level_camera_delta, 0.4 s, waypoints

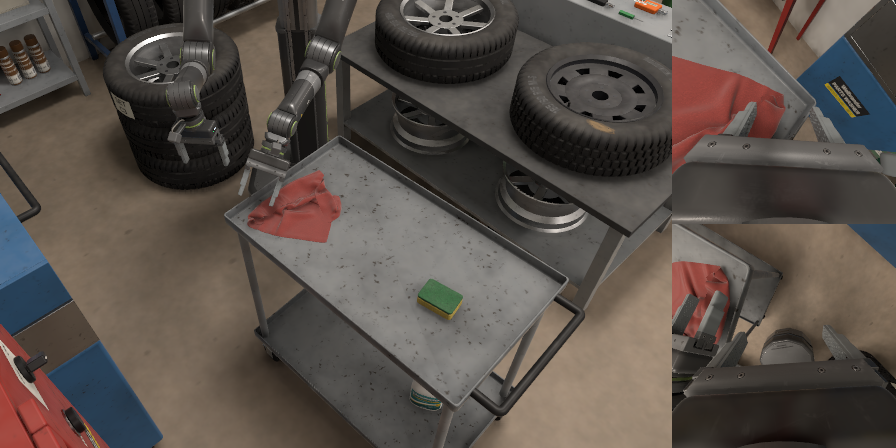R -389 1079 1180, 8 100 -4, -97 9 21, 110. L -250 1148 1102, -36 69 -62, -93 -34 17, 78. Camera 2001, -2 76 66, 100 3 0

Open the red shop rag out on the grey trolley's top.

R500500500500500500500 L518495496504500496523
